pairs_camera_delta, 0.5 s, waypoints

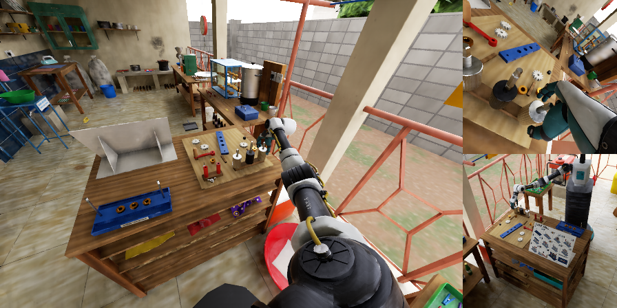R 185 -29 898, -4 79 62, -43 -57 70, 62, tips 15 8 124, 24 85 125, 6 85 126, -10 40 66, -22 39 60. Base. Head -40 36. Camera 1432, 3 -79 -62

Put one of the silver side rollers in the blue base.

position x=+0 y=+3 z=+3 rotation rx=+0.1 ry=+0.0 rz=+0.0 grip=-11 thumb thumb_x=+0 thumb_y=+6 thumb_z=+0 index index_x=+0 index_y=-5 index_z=+0 middle middle_x=+0 middle_y=-5 middle_z=+0 ring ring_x=+0 ring_y=+0 ring_z=+0 little little_x=+1 little_y=+0 little_z=-1 | base forward=+0 left=+0 turn_left=-0.1
